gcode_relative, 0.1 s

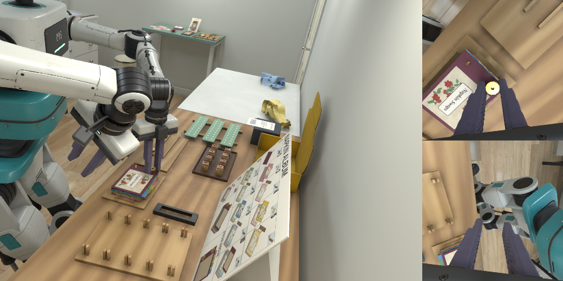R 277 -355 214, -42 38 -82, -68 47 57, 34. L 429 -115 51, 0 0 -100, 85 53 0, 22. Base. Camera 426 -960 620, 18 86 -47, 98 -12 14

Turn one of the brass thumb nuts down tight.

T2 G91 G1 X0.0 Y0.0 Z0.0 A0.0 B0.0 C0.0 S36.9
